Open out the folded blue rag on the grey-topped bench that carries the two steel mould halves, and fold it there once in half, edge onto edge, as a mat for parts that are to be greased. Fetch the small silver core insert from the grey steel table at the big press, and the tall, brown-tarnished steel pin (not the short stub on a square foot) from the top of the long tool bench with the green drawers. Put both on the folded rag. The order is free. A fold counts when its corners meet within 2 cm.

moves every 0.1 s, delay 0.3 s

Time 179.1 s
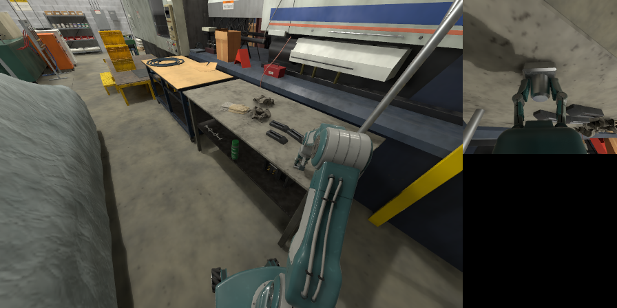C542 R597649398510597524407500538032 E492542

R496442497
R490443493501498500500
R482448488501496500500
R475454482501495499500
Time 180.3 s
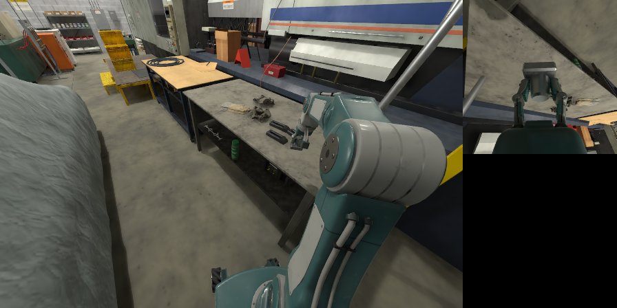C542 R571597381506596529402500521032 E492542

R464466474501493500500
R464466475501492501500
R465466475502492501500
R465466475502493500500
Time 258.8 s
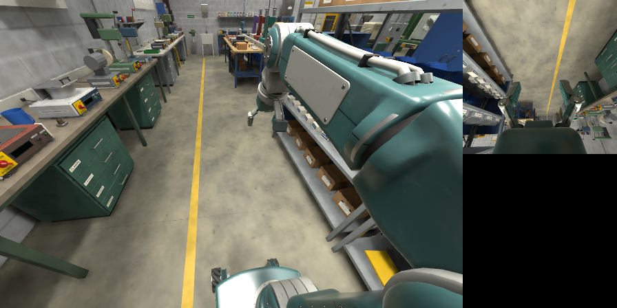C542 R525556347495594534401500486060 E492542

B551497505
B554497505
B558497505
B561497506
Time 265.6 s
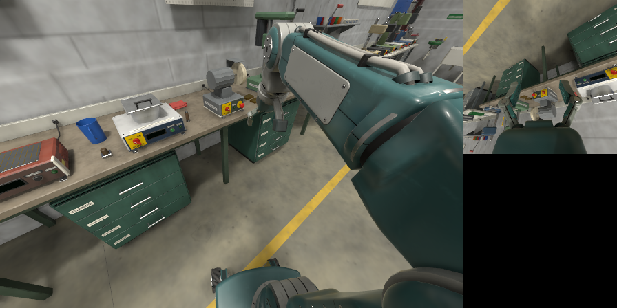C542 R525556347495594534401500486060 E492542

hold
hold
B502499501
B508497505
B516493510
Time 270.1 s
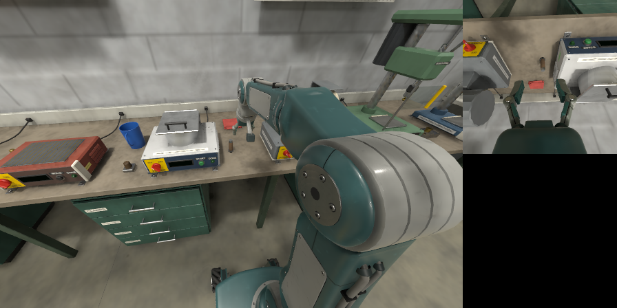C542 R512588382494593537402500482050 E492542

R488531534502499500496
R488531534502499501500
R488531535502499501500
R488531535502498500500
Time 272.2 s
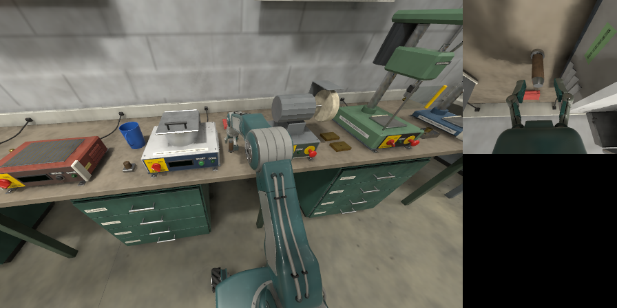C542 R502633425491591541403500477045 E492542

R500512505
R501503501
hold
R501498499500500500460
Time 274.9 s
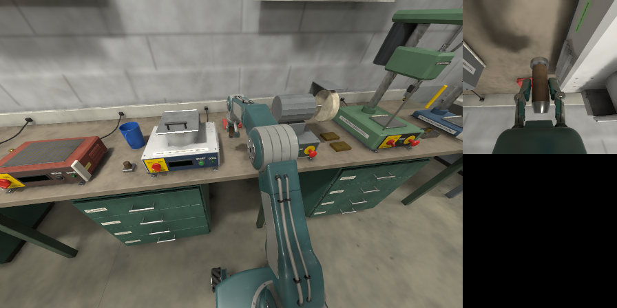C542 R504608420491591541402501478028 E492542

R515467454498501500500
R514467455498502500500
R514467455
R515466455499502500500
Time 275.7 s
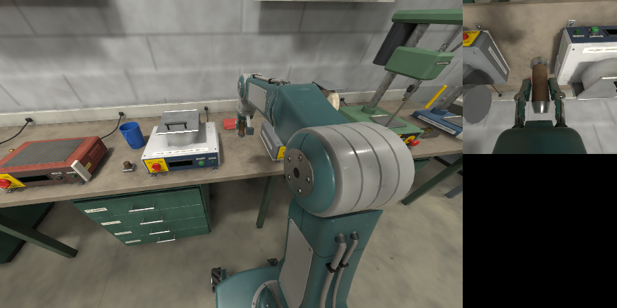C542 R514582385493592538402500483028 E492542

R514467455498502500500
R514466455
R514466455498502500500
R513469457
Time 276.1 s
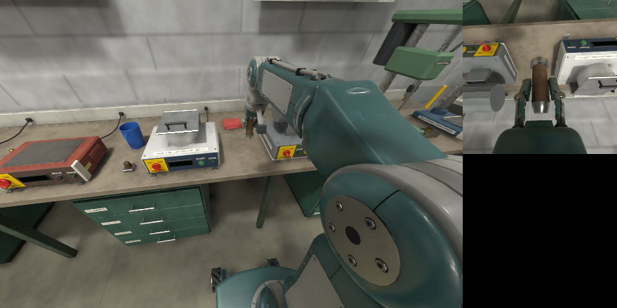C542 R520567364495593536401500485028 E492542

R509480473
R504491490
hold
hold
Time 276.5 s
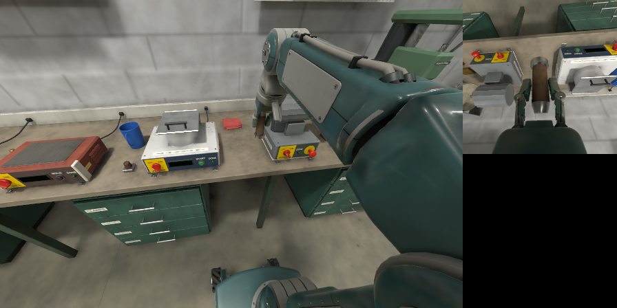C542 R525556348495594534401500486028 E492542

hold
hold
R501498501
hold
hold
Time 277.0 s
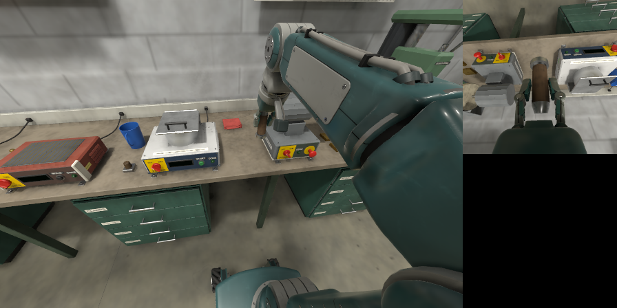C542 R525556348495594534401500486028 E492542

hold
B499502503
B496507510
B491515520
B485523531
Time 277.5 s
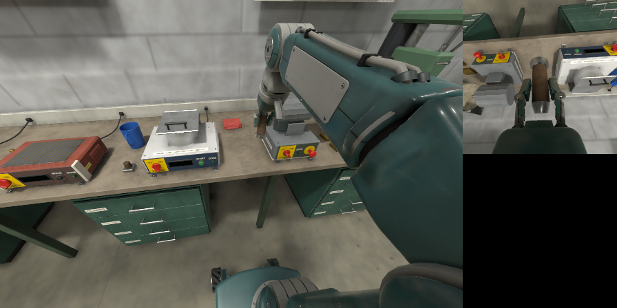C542 R525556348495594534401500486028 E492542

B480530541
B475537551
R498497498 B471542559
B467546566
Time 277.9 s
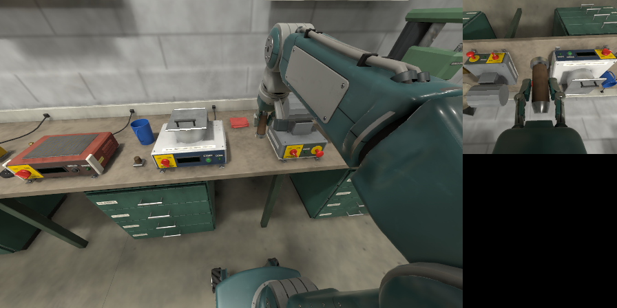C542 R525556348495594534401500486028 E492542

B464549571
B461552576
B460555580
B459556581
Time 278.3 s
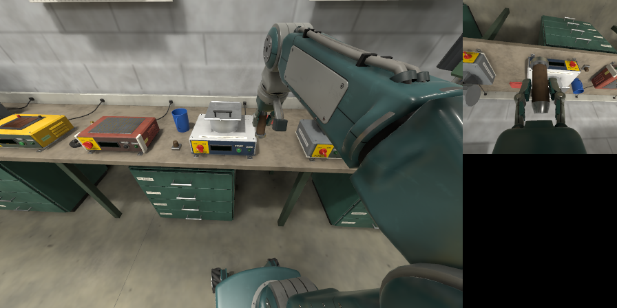C542 R525556348495594534401500486028 E492542

B459556580
B460554579
B462552576
B464549571
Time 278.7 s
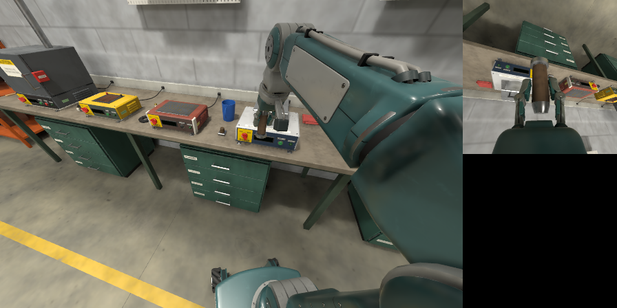C542 R525556348495594534401500486028 E492542

B467545565
B471540558
B477535549
B482529540
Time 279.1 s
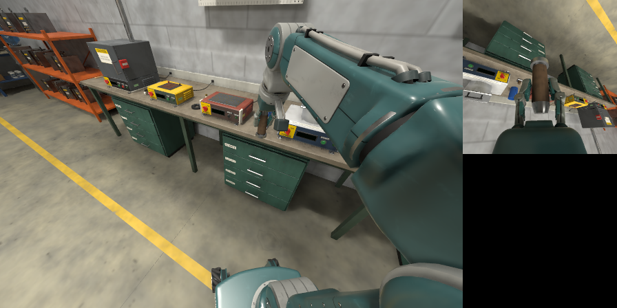C542 R526556348496594534401500486028 E492542

B486521530
B491513520
B496506509
B501502502
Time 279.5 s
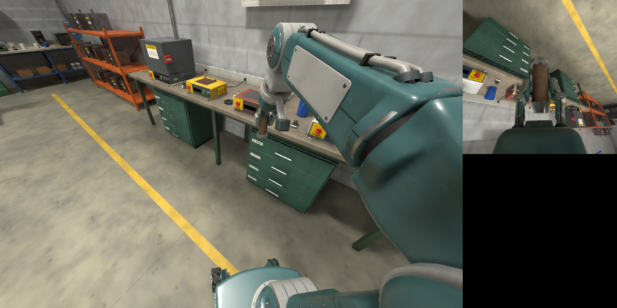C542 R526556348495594534401500486028 E492542

B506503502
B510506504
B514510506
B517512508
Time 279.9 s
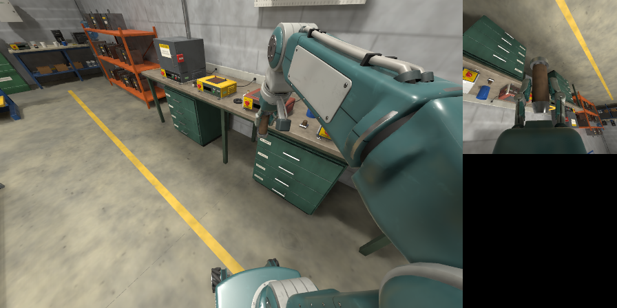C542 R527556348495594534401500486028 E492542

B522514511
B526516513
B529519514
B532521516
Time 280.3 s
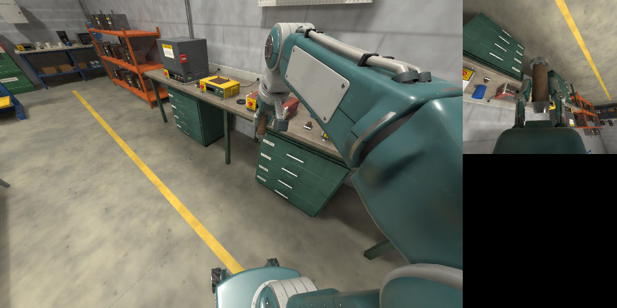C542 R525556348495594534401500486028 E492542

B536523518
B539525519
B542528521
B545530523
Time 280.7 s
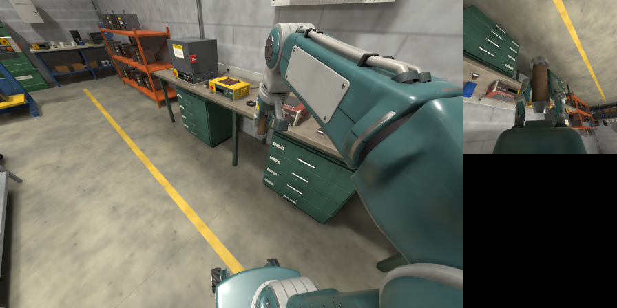C542 R525556348495594534401500486028 E492542

B549532524
B551533525
B553535526
B555537528
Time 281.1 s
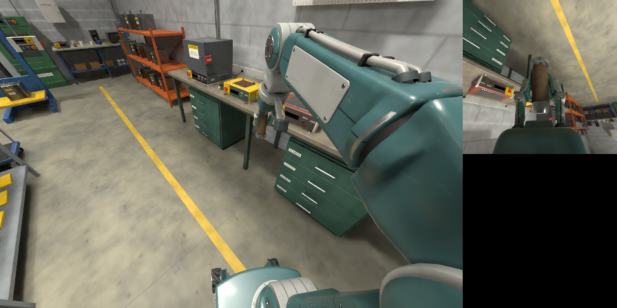C542 R525556348495594534401500486028 E492542

B557538529
B559539529
B560540530
B561541531
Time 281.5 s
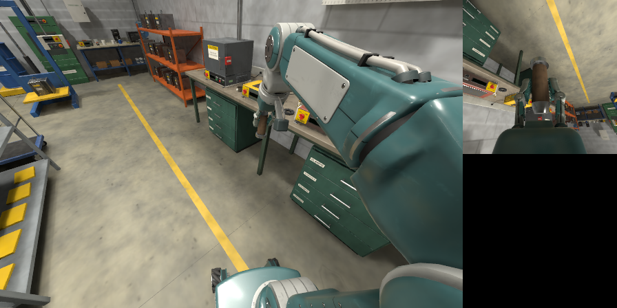C542 R525556348495594534401500486028 E492542

B562541531
B563542531
B563542532
B563543532
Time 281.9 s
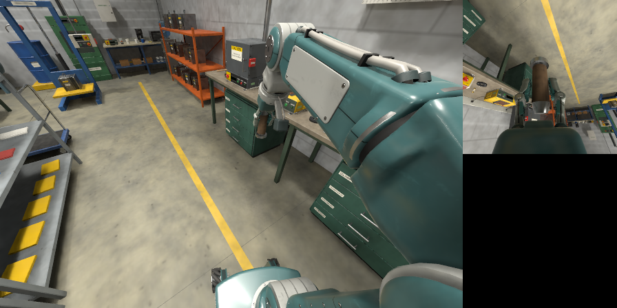C542 R525556348495594534401500486028 E492542

B563543532
B563542531
B562541531
B562541531
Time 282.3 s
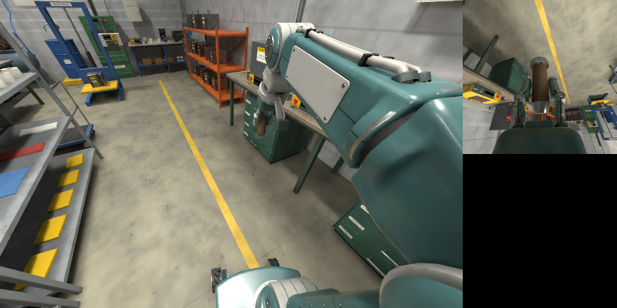C542 R525556348495594534401500486028 E492542

B561540530
B559539529
B557538529
B555537528
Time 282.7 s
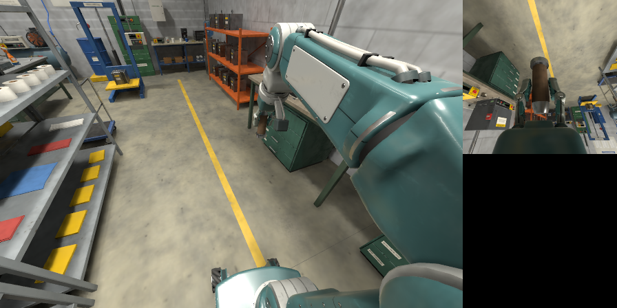C542 R525556348495594534401500486028 E492542

B553536527
B551534526
B549532524
B546530523
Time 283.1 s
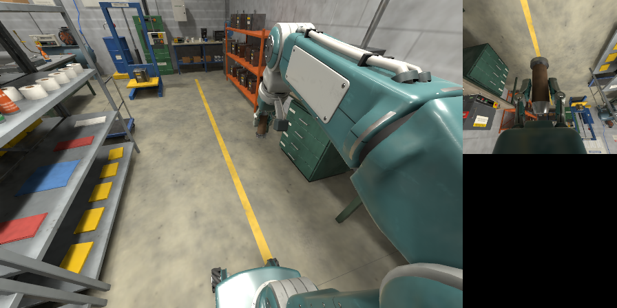C542 R525556348495594534401500486028 E492542

B543528522
B540526520
B537524518
B533522516
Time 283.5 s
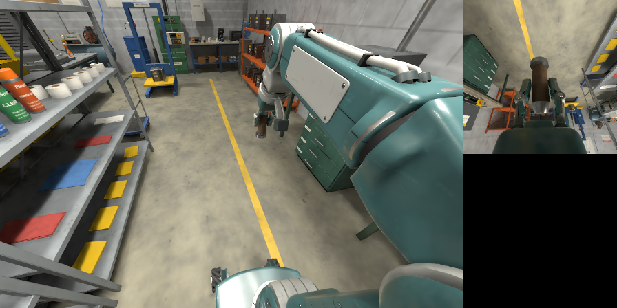C542 R525556348495594534401500486028 E492542

B530519515
B526517513
B522514511
B518512509
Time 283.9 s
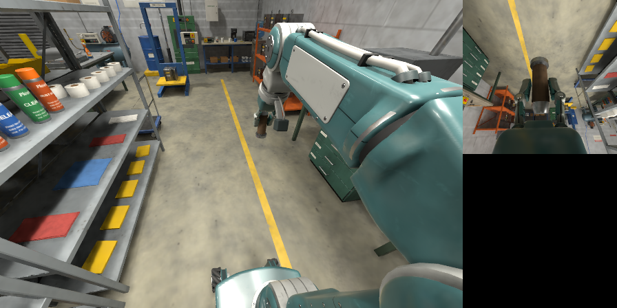C542 R525556348495594534401500486028 E492542

B515509507
B511507505
B506504503
hold
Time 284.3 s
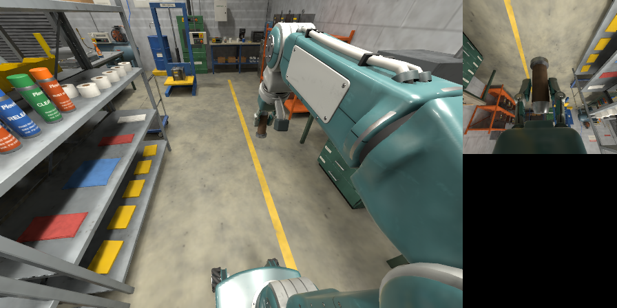C542 R526556348495594534401500486028 E492542

B502500500
B506500500
B511500500
B515500500
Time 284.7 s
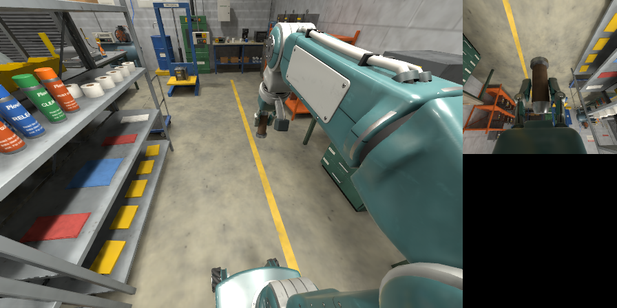C542 R526556348495594534401500486028 E492542

B518500499
B522499499
B526499499
B530499499
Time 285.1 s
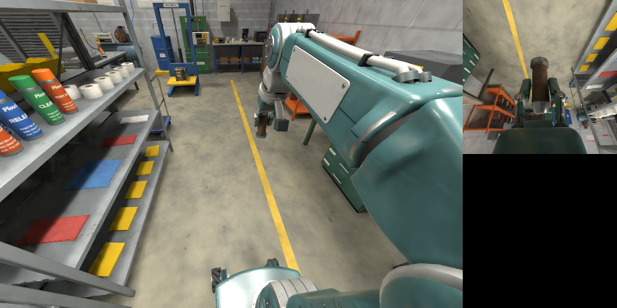C542 R525556348495594534401500486028 E492542

B533500499
B537500499
B541500499
B544499499
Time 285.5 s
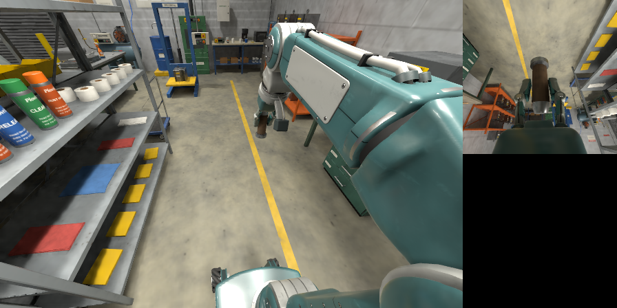C542 R525556348495594534401500486028 E492542

B547499499
B551499499
B554499499
B557499498
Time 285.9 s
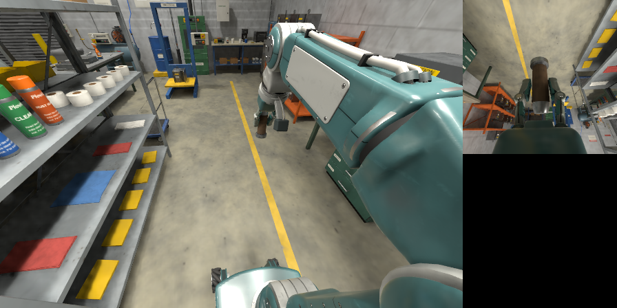C542 R525556348495594534401500486028 E492542

B559499498
B562499498
B564499498
B566499498
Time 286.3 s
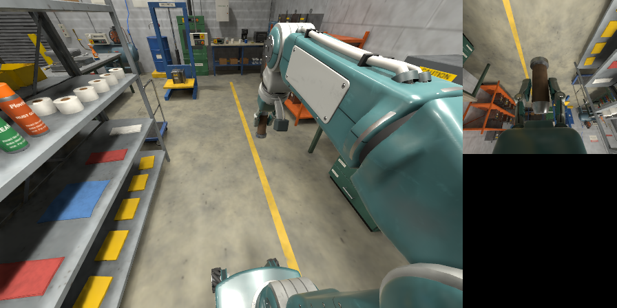C542 R525556348495594534401500486028 E492542

B568499498
B570499498
B572499498
B573499498
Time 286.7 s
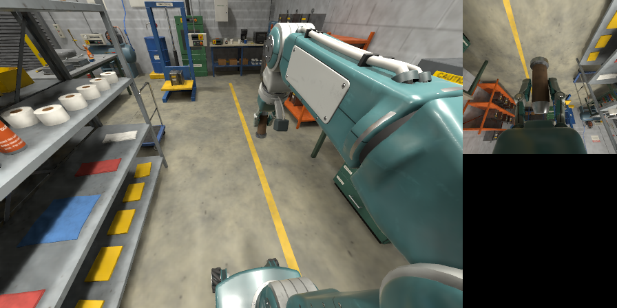C542 R525556348495594534401500486028 E492542

B575499498
B575499498
B576499498
B577499498
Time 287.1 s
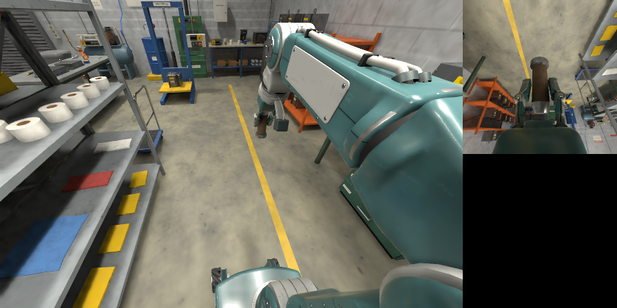C542 R525556348495594534401500486028 E492542

B577498498
B577498498
B577499498
B577499498
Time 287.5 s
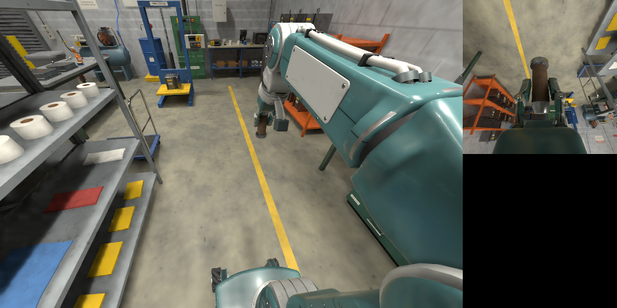C542 R525556348495594534401500486028 E492542

B577499498
B576499498
B575499498
B574499498
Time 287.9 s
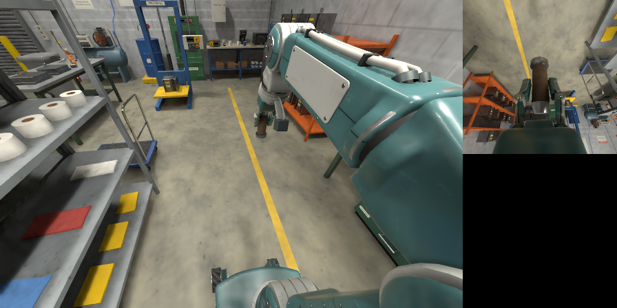C542 R525556348495594534401500486028 E492542

B572498498
B570498498
B569499498
B567499498
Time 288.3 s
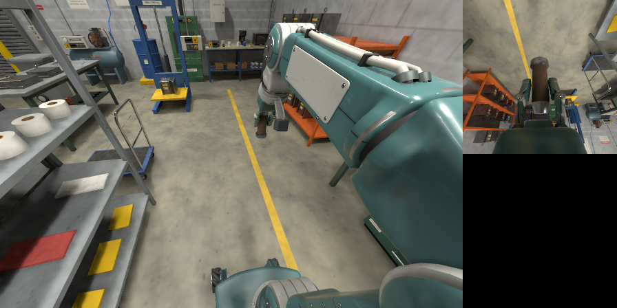C542 R525556348495594534401500486028 E492542

B565499498
B563499498
B561499498
B558499498
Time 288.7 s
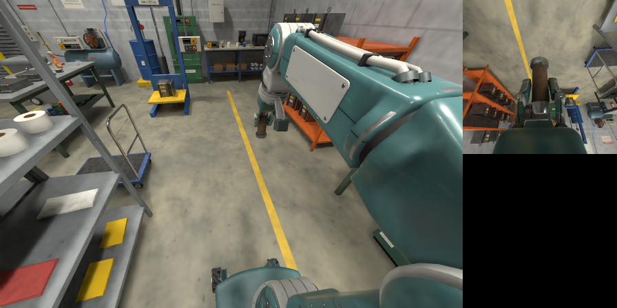C542 R525556348495594534401500486028 E492542

B554499499
B551499499
B549499499
B546500498
